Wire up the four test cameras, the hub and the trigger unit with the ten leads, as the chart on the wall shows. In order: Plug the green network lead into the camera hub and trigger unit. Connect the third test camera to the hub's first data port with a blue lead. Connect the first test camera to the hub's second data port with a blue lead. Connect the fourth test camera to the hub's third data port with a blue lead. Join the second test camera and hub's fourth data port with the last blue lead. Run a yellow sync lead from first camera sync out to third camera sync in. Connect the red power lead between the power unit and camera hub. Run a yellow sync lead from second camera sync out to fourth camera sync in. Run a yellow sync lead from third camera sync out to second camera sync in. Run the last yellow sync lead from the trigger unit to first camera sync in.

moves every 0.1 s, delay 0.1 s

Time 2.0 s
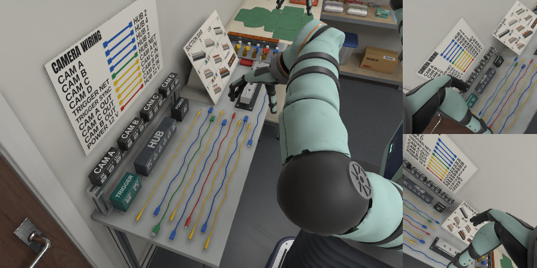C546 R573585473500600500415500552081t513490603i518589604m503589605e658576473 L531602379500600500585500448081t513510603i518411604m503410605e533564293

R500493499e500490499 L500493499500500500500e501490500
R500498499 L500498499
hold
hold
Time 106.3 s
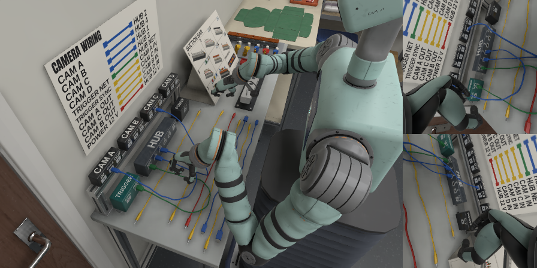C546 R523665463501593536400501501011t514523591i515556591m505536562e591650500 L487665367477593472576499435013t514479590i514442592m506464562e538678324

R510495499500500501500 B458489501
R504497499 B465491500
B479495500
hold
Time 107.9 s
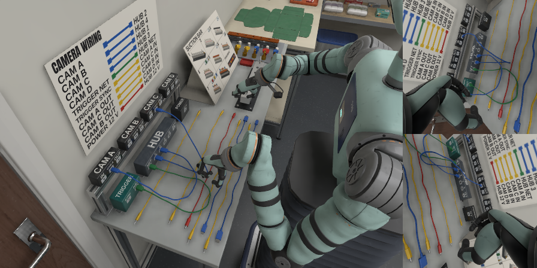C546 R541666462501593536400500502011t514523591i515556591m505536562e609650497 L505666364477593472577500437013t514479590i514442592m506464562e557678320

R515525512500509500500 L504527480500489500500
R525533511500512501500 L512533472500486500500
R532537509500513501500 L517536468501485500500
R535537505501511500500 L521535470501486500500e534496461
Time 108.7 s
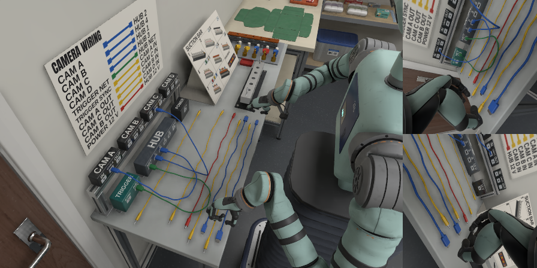C546 R560691469510593534405500530011t514523591i515556591m505536562e634657494 L515691345488593466594500467013t514479590i514442592m506464562e577676294

R500501500
hold
hold
hold
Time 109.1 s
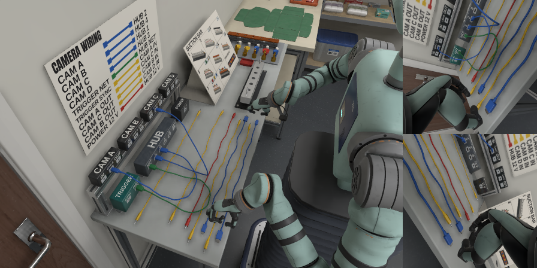C546 R560693469511593534405500531011t514523591i515556591m505536562e636657494 L515693345489593466595500469013t514479590i514442592m506464562e578676293

hold
R500498500500501500500 L500499499
L499499499
R500498500
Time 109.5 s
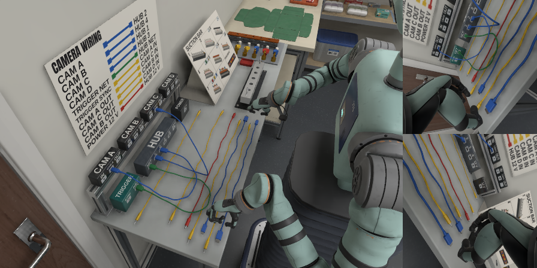C546 R560693469511593534405500531011t514523591i515556591m505536562e635657494 L515693345489593466595500469013t514479590i514442592m506464562e578676293

hold
hold
R501504500 L501504499
R501511500500501500500 L501511499500501500500
R501519499500502500500 L502519499
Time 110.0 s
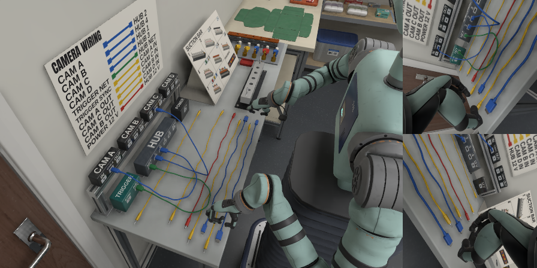C546 R560693469511593534405500531011t514523591i515556591m505536562e635657494 L515694345489593466595500469013t514479590i514442592m506464562e578676293

R502525499500503500500e501503497 L502525498500501500500
R502524500 L501523498
R501519499 L501519499500501500500
R500513499 L501513500
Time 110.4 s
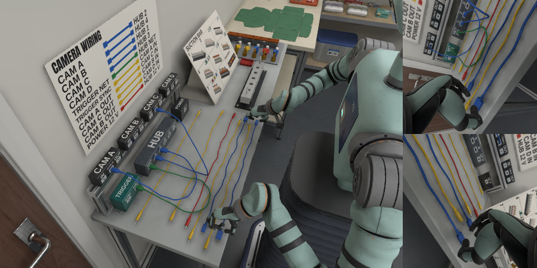C546 R561704469513593534406500535011t514523591i515556591m505536562e636659492 L515704344489593466595500467013t514479590i514442592m506464562e579674288

R501508500 L501508500
R501503500
hold
Rt500499500
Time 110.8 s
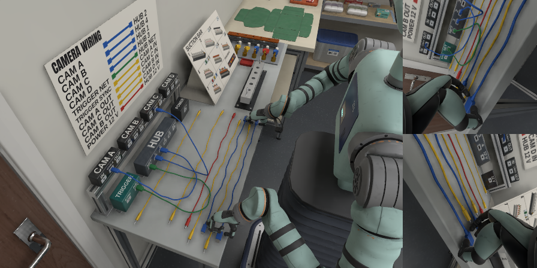C546 R561708469512593534406500534010t514523590i514556591m505536562e636659492 L515708344488593466594500467013t514479590i514442591m506464562e579673287

Rt501502500i500498501 L500501500500500500500t500498501i500502501
Rt501504500i501496501 Lt500495501i500504501
Li500504501
Ri500496500 Li501505500
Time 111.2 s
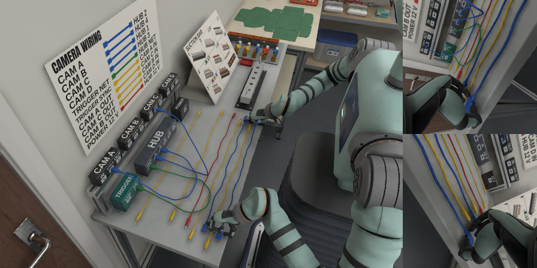C546 R561708469512593534406500534007t515526590i515554591m505536562e636659492 L515708345488593466594501467010t514476591i514444591m506464562e579673287

Rt500502500i500496500 L501501499i501505500
Ri500496501 Lt501499500
Ri500496501 Lt500501499i500502499
R500499500t500500499i500498499 L501499500t501494497i501508497m500500498e497499498
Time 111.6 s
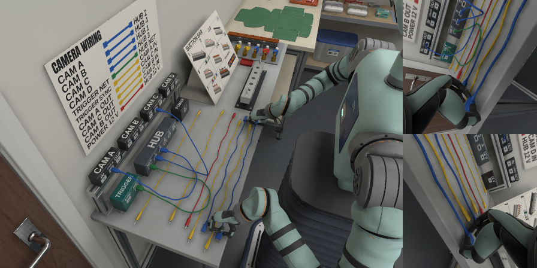C546 R561708469512593534406500534003t515528590i515551591m506536562e636659492 L515708344488593466594500467006t514474591i515447591m506464562e579673287

R501497500t501506496i501494496m500500498 L501497500t502488494i503513494m500500497
R501493499t501512493i502489493m500500497 L500492500
R501488499t501509496i501492496 L500488500t501492497i500508497m500500497
R501481499t501504498i501496498m500500497 L501482500t500494497i497506497m500500497
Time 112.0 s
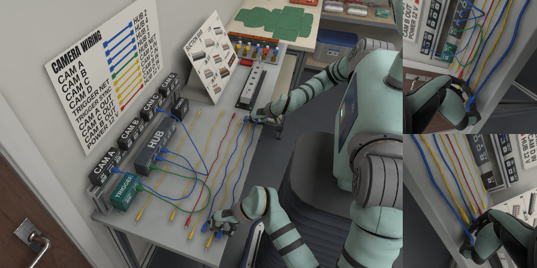C546 R561707469513593534406500534003t515528589i515550590m506536561e636659492 L515706345488593466594500467005t515474590i519449591m506464560e578673287

R500476500m500500497 L501476500
R500479499e497498502 L501479500t501494497m500500497
R500485499t500504498m500500497 L500485500t501493497i501507497
R500491500t500506498i501494498 L500491500m500500497
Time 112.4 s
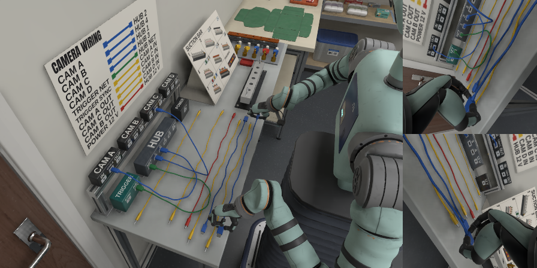C546 R561698469513593533406500534003t515528589i516550590m506536557e636659492 L515698345488593466594500467006t514474590i515449591m506464556e579674289

Rm500500497
R501499499 Lm500499498
hold
Rt501507497i501494497m500501499
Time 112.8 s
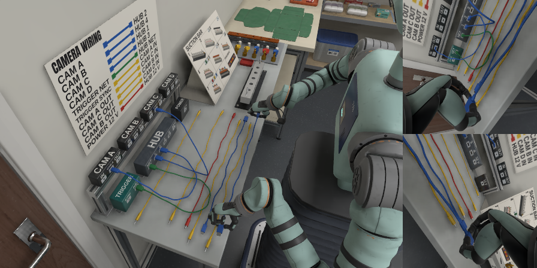C546 R561696469513593534406500534003t515528590i516549591m506536554e636659492 L515696345488593466594500467006t514474590i515449591m506463553e579675290

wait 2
R500498500 L501498500500501500500
R499494499500496500500 L501495503500504500500
R498490499499491500500 L501491508500507500500
R497486499499487500500 L502486512500511499500
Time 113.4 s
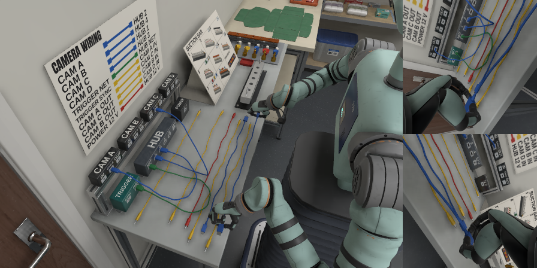C546 R560696469512593534405500532003t515528590i516549591m506537553e635658493 L515696345487593466593500464006t514474590i515449592m506463553e578675290

R495483499499483500500 L501483515501514499500e483497498
R491482500498482499500 L496481518501516499500e476496500
R486481502498482499500t501508497i501492496 L491481520501516499500t501492497i502508496e473496505
R486481502498482499500t501510496i501491495 L490482520501515499500t501490496i502509495
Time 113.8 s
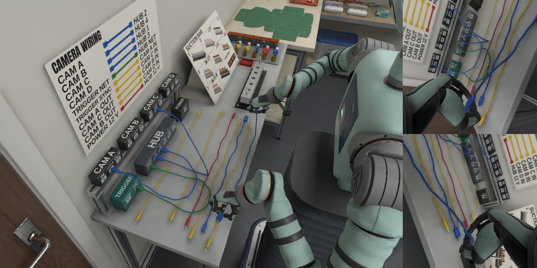C546 R557689469504594534400501509003t515528590i516549591m506537553e634648501 L515689352482594470584499446006t514474590i515449592m506463553e571674290

R488481502498482499500t501511495i502489494 L492482520501516499500t501492497i502508496
R492481500498482499500t501513494i502488493 L495482519501516499500t501494498i501506497
R495482499498482500500t501514493i502487492 L498482518501516499500
R498483499498482500500t502514492i500486491 L501483518501517499500
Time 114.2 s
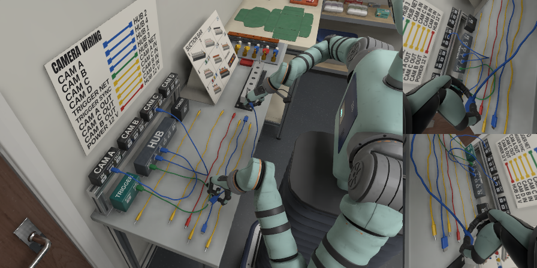C546 R552682469497595532402503481002t515528590i519549591m506537553e632635508 L511682362477594476569498428006t515474590i516449592m506463553e560672293

R500484498498482499500 L503484519501517499500
R501485497498482499500 L506486519501517499500t501492497i501508496
R500486498498483499500 L508487518501518499500t501491496i501509495
R495488500498483499500 L508488518501518499500t501489495i501511494
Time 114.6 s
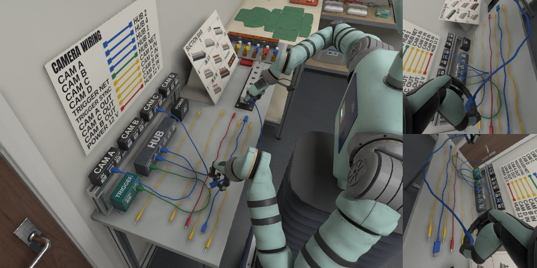C546 R551675468490595528411503455002t515528590i515549591m506537553e634623511 L512675371472595483548498412006t515474590i516449591m506463553e551668296

R491489502498484500500 L507489520501518498500t502487494i502512493
R489490504498485500500 L502491522501518498500t502486493i503513493
R488492504498484499500 L497492524501518499500t501485492i502514492
R487492504499484499500 L495492525501518499500t502485492i500515491e483494518
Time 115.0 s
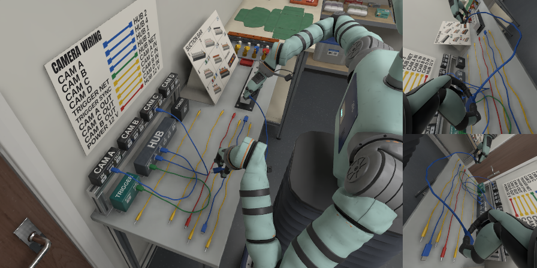C546 R547671469484596522425502434002t516528590i515549591m506537553e632615512 L514671380471595492522498402005t515473590i518449592m506463553e543665300

R487491503499485500500 L495491525501518499500e484494520
R488491503498485500500 L496491525501518499500e483492520
R488492503498485499500 L495492525501517499500e484492521
R488492504499485499500 L495492525501517499500e485492522
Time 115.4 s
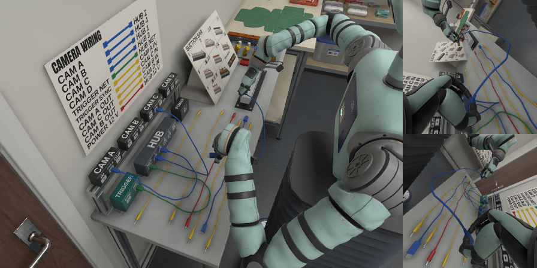C546 R541668471481597515442501418002t516528590i515548591m506537553e627615513 L512668392471596500494498400006t515474591i515449592m506463553e535661308

R488492503499485500500 L495491523501517499500e486491522
R490493502499488500500 L496493519501514499500
R494494501500491500500 L498494513501510499500
R498496499 L500496506501505500500
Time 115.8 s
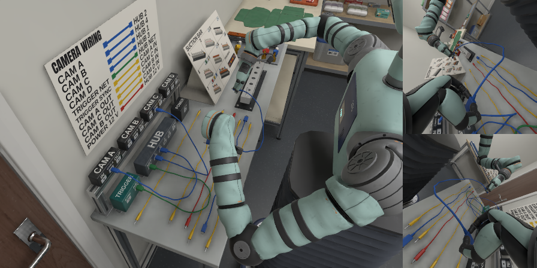C546 R535665473479597509461500408002t516528590i515548591m506537553e621617512 L509665403474596508469499405006t515474591i515449592m506463553e528658318

R500497499t501513494i503489493 Lt501486493i503513493
R501498499500500500500t500508496i502493496m500501499 Lt500490495i502509495m500499499
Rt500506497i501494497 Lt500492497i501507497
hold
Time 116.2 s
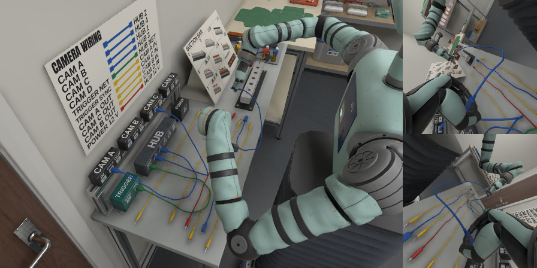C546 R535664473479597508465500406002t516528590i515549591m506538553e619618512 L509664405474596510465500406006t515474591i515449592m506462553e527657319

hold
hold
L501499498
hold
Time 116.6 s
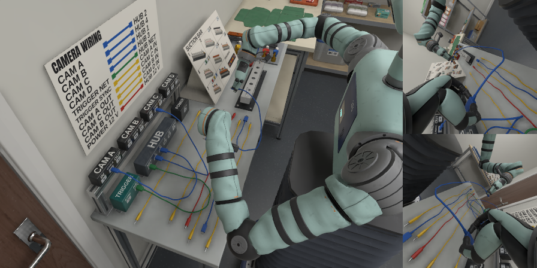C546 R534664473479597508465500406003t515528590i515549591m506538552e619618512 L509664405474596510465500406006t515474591i515449592m506462552e528657319

L500499498
hold
hold
hold
B504500500
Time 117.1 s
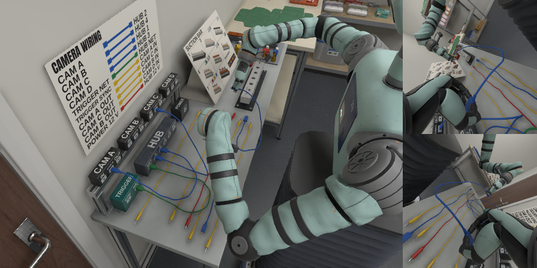C546 R535664473479597508465500406003t515527590i515549591m506538552e619618512 L509665405474596510465500406006t515474591i515449592m506462552e528657319

B516499500
B529498501
B537498501
B535498501
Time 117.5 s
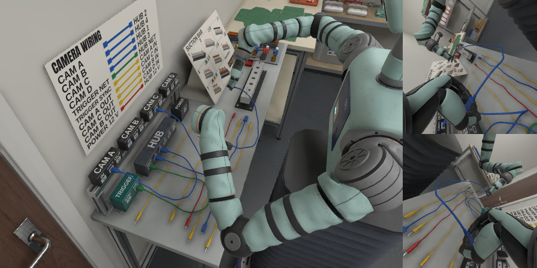C546 R528664476478597508465500406003t515527590i515549591m506538552e613618515 L502664407473596510466500406006t515474591i515449592m506462552e522657322

B524499501
hold
hold
hold
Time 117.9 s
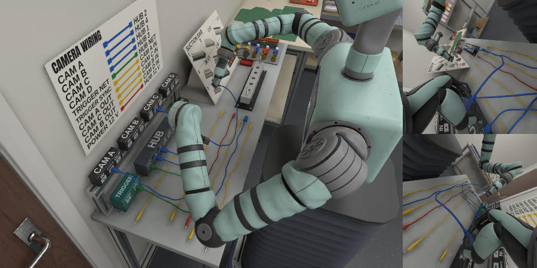C546 R516665480479598507465500406003t515527590i515549591m506538552e603617519 L491665412475596509466500406006t515474591i515449592m506462552e512657325

hold
hold
hold
hold
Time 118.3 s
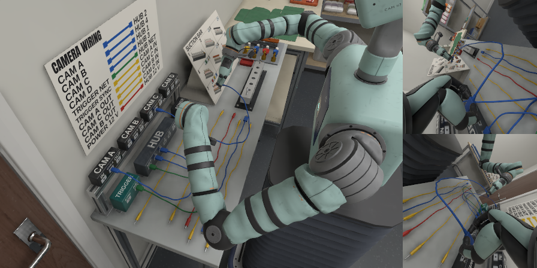C546 R519664479479597508465500406004t515527590i515549591m506538552e603618519 L494665411474596510466500406006t515474591i515449592m506462552e512657325

hold
hold
hold
hold
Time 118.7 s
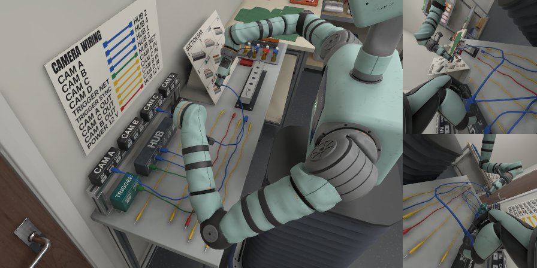C546 R519664479478597508465500406004t515527590i515549591m506538552e603618519 L493664411474596510466500406006t515474591i515449592m506462552e512657325

R494500499 L497503502
R488501499 L495508505
R481501499500499500500 L493516509500501500500
R474501499 L491523513
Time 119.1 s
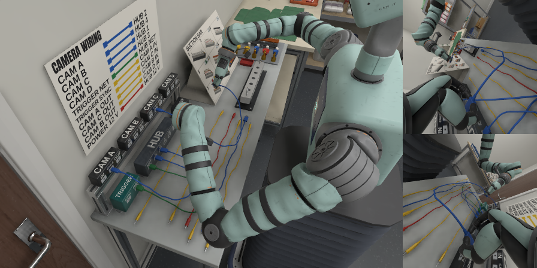C546 R515665479479597508465500406004t515527590i515549591m506538552e601619518 L492667413474596510465500406006t515474591i515449592m506462552e513658326

R467502498501499500500t499508497i501493496 L488530516500501500500t500492496i502508496m500500501
R461503498t500509496i502491494 L486535518500502501500t500490495i502510495
R459504498501499501500t500511495i502490493 L485536519t500488494i502511494e510509522
R460504499501498501500t501512494i503489493 L485535519500501501500t502487494i502513493e509507523
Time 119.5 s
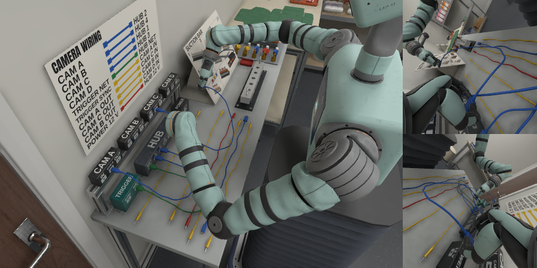C546 R499667479479598507467500406003t515527590i515549591m506538552e586624515 L486682421475596510463500407006t514474591i515449592m506462553e516661333

R466504501t501514493i503488492 L486530515t502485493i503514492
R472505502t501515492i503486491 L485523511t502484492i503515491
R477505504 L485518508501500501500t502484491
R480505506 L486514506
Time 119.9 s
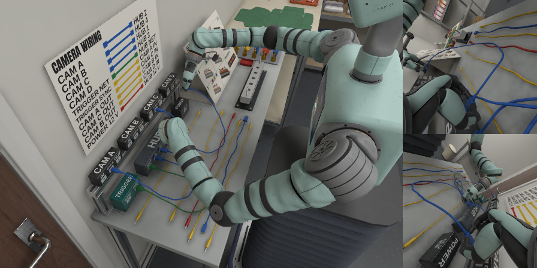C546 R484670480479598507469500405003t514528590i515549591m506538552e572627507 L479695428475596510462499407006t514473591i515449592m506462553e518663342

R485503505t502515492 L488508504
R490500503 L491503502e494493505
R496499501 L496500500t502486493i501514492
Rt502511495i502490493 Lt502490496i501510495m500500499
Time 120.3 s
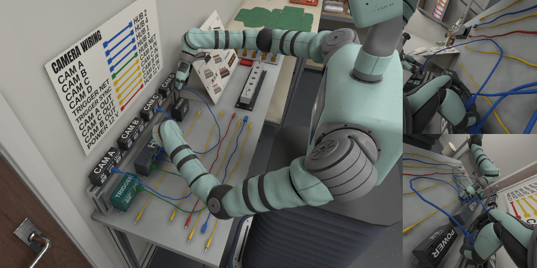C546 R478672483479597507469500405003t514528590i516549591m506538552e565627503 L474699429474596510462500407006t514473591i516449592m506462553e517660346

R501498499t501507498i501494496 Lt501493497i498508496
hold
Ri498494496
Rt501506497
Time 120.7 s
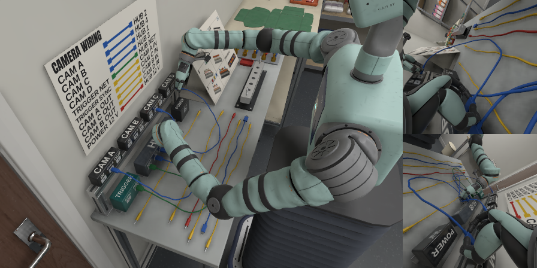C546 R478672483478597508469501405003t514528591i517549591m506538552e565627502 L474699429474596510462500407006t514474591i515449592m506462552e516660346

hold
hold
L499498500501501499500
L497499501502501499500
